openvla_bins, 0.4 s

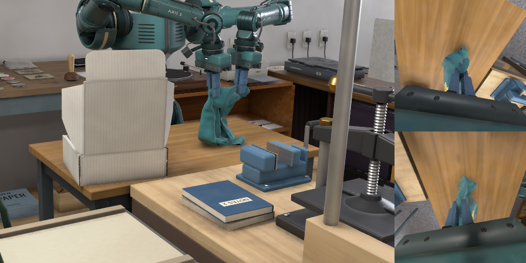R 49 -117 1852, 3 94 34, -65 -24 72, 8. L 131 -130 1917, -11 97 21, 64 23 -73, 7. Base. Camera 561, 4 -96 -27

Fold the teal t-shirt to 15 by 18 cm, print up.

138 91 130 129 91 117 16 127 87 140 128 90 117 13 128 128 128
